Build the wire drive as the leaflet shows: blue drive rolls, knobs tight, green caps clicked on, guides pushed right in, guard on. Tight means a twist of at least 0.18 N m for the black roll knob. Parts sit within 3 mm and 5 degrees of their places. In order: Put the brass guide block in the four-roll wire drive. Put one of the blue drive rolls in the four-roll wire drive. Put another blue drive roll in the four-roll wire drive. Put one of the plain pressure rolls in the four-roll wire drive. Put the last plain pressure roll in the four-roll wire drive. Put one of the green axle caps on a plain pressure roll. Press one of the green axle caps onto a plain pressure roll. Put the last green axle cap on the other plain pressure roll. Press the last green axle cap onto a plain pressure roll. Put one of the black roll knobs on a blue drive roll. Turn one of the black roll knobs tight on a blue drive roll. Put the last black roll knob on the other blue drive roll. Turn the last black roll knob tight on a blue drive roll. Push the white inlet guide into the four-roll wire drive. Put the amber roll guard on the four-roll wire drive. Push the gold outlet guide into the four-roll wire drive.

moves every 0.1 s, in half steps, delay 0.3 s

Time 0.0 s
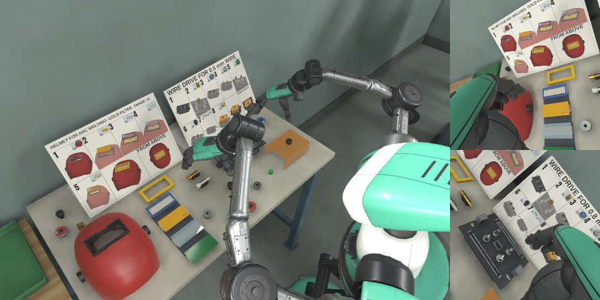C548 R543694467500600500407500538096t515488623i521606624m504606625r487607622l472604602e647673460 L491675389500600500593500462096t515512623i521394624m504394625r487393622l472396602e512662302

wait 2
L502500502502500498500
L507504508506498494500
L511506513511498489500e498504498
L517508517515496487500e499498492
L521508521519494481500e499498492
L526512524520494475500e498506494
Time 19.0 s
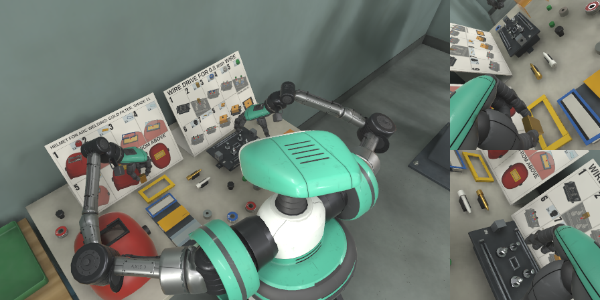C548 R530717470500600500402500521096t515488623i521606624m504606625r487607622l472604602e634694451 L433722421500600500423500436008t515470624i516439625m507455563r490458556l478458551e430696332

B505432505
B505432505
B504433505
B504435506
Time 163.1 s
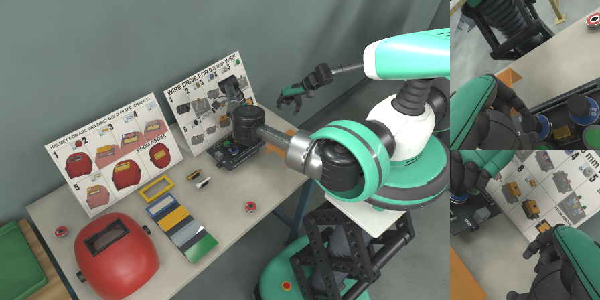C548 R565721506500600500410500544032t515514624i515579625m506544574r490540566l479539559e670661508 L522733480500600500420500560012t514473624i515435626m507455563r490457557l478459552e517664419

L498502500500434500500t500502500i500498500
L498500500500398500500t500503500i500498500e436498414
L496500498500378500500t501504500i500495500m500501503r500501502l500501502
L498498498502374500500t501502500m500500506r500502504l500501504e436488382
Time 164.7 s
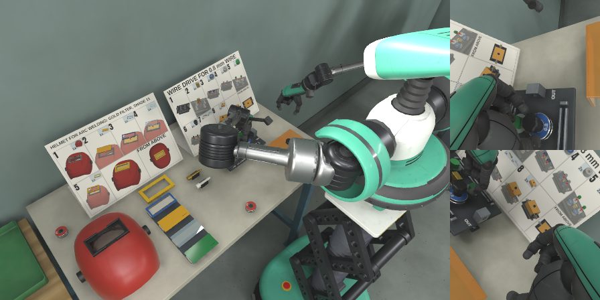C548 R564721506500600500410500544032t515514624i515579625m506544574r490540566l479539559e670660508 L521733479500600499488499401020t515477624i515429625m507456573r490460566l478461559e496649382

L500498502502394502500e511532543
L502498500500382502500
L502500500500376502500e532528590
L502500500498372502500
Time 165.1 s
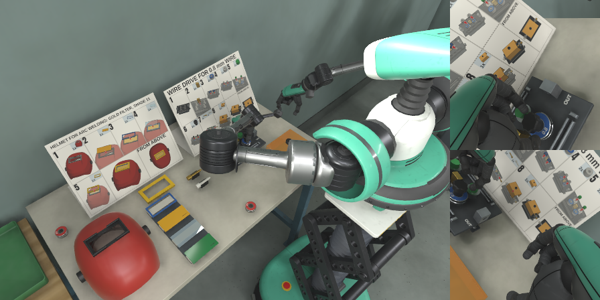C548 R564721506500600500410500544032t515514624i515579625m506544574r490540566l479539559e670660508 L521733479500600500541499409020t515477624i515429625m507456574r490460566l479461559e497655386

L502500500498372502500e550534595
L504500498498372502500
L504500498496374502500e561538580
L506500496496374500500e559514574
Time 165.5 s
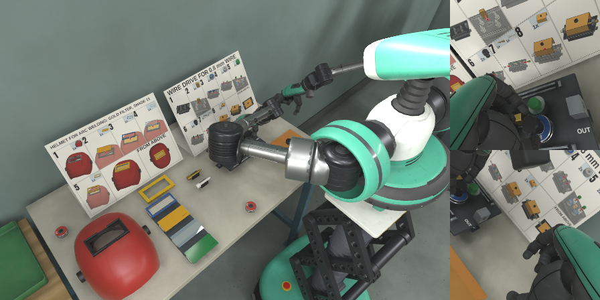C548 R564721506500600500410500544032t515514624i515579625m506544574r490540566l479539559e670660508 L521733480501600501596500473020t515477624i515429625m507456574r490460566l479461559e505661403

L506500498496388498500e553486567
L502496500498432500500
hold
L502500496500496500500
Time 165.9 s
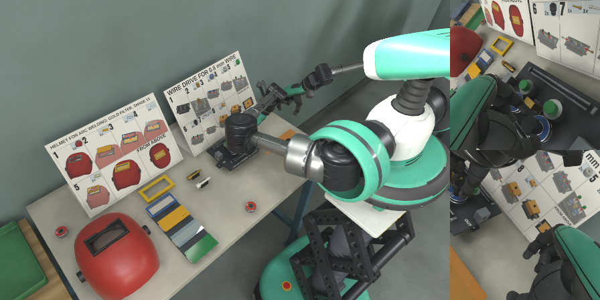C548 R564721506500600500410500544032t515514624i515579625m506544574r490540566l479539559e670661508 L521733479499600501582500557020t515477624i515429625m507456574r490460566l479461559e516665418

L502500498
hold
Lt500496500i500503500
L500498502498504498500t500495500i500504500
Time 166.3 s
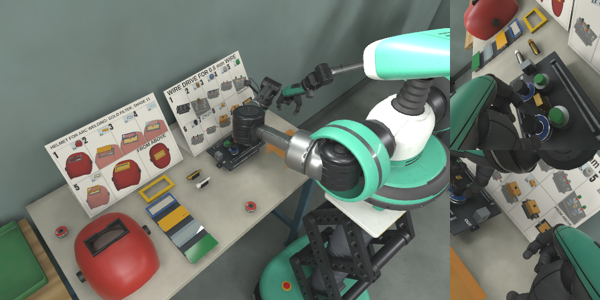C548 R564721506500600500410500544032t515514624i515579625m506544574r490540566l479539559e670661508 L522733479499600500569500572020t515477624i515429625m507456574r490460566l479461559e517664419

L500498502498508498500t500495500
L500498500500512498500t500495500i500504500
L500500500500514498500t500495500i500504500
L500500500500518500500t500501500i500504500
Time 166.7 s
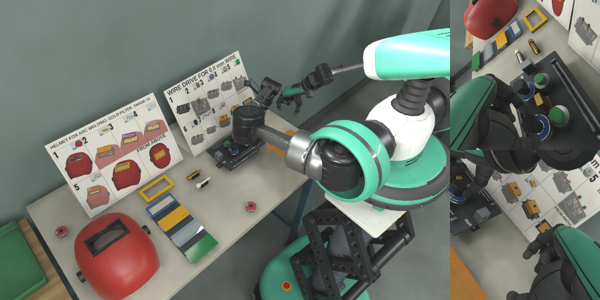C548 R565721506500600500410500544032t515514624i515579625m506544574r490540566l479539559e670661508 L522733479500600499571500571015t515474625i515431625m507456574r490460566l479461559e517664420

L500500500500534500500t500490497i501508498e485482489
L498500500502568500500t502476491i504522492m500500497r500500497l501499498
L498500500502600498500t503463484i506534484
L496498500502614498500t504463483i506535483m500500497r500500497l501499497e450460441
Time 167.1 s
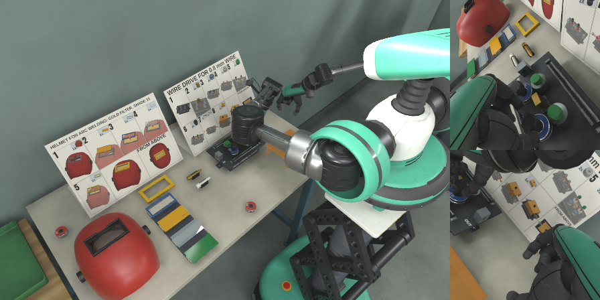C548 R564721506500600500410500544032t515514624i515579625m506544574r490540566l479539559e670661508 L522733480500600499579500562013t516473625i515434626m507456574r490460566l479461559e516662418

L496498500502616500500t506463483m500500497r500500497
L496498502502616500500m500500497l500500498e453462425
L496498502502608500500t507462482m500500497r500500497l500500498
L496498502502584498500m500500497l500500498
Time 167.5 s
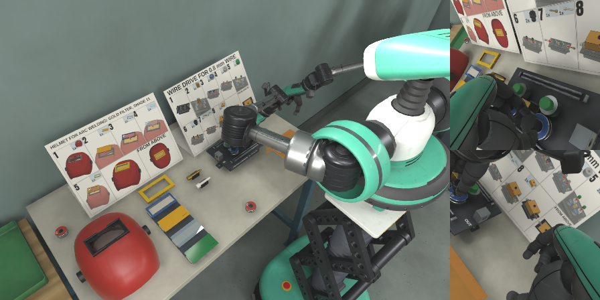C548 R565720506500600500410500544032t515514624i515579625m506544574r490540566l479539559e670660508 L522733480501600499600499498009t513470624i517436625m507456570r490460563l479460556e506655407

L496498502502562498500m500500497r500499497l500499498e481484453
L496498504502550500500
L496498504502546500500m500500497r500499498l500499498
L496498504500546500500
